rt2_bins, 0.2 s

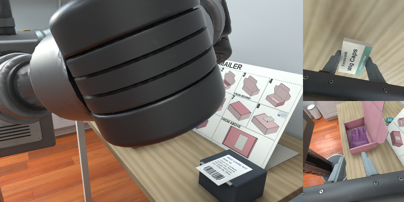R 407 -246 252, 0 79 -62, 100 0 0, 40. L 638 367 73, -4 11 -99, -92 -38 0, 58. Base. Camera 112 -765 425, 42 84 -34, 89 -45 0

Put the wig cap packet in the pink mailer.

0 128 128 128 128 128 128 163 112 128 141 128 128 102 130 128 128 128
